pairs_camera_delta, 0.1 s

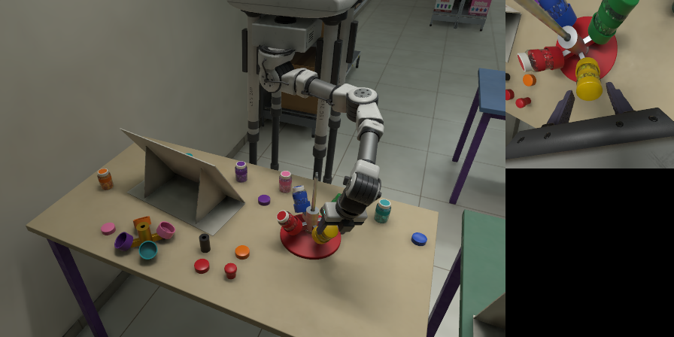R 227 176 1088, -17 57 80, 98 3 18, 60. Base. Camera 926, -2 -81 -59

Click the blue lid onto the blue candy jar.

position x=+12 y=-7 z=-19 rotation rx=-0.2 ry=+2.0 rz=+0.8 | base forward=+0 left=+0 turn_left=+0.0
